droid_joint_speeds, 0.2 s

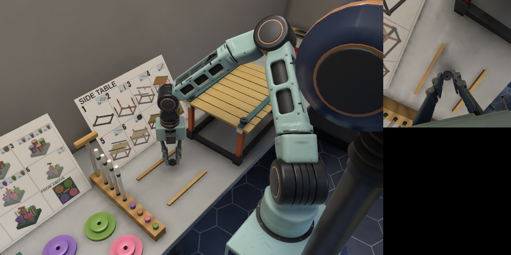R joints 48 50 58 114 -57 51 86, 475 -23 51, 0 0 -100, -69 -72 0, 25. Torso joints 346. Base. Camera -75 485 880, 49 -55 -67, -75 -67 0

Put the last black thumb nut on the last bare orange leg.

[0.29, -0.30, 0.41, -0.03, 0.39, 0.31, -0.31, 1.00, 0.003, 0.000, 0.000, 0.00]
